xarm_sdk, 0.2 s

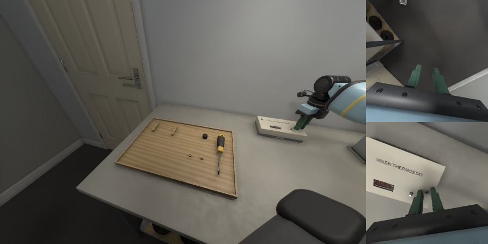R 392 -748 59, 2 0 -100, -17 -99 0, 20. L 518 537 106, -1 1 -100, 0 100 1, 30. Base. Head -25 36. Camera 209 -37 428, 73 -34 -59, -42 -91 0
right.set_servo_cartesian([391.5, -748.4, 59.2, -179.7, -0.9, -9.8])
right.set_gripper_position(153)
left.set_servo_cartesian([518.2, 536.9, 105.6, 179.4, -0.4, -179.9])
left.set_gripper_position(232)
base.move(0.0, 0.0, 0.0)
head.move(-25.0, 36.0)

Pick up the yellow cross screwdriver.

right.set_servo_cartesian([391.6, -748.4, 65.2, -179.7, -0.9, -9.7])
base.move(-0.1, 0.0, 0.0)
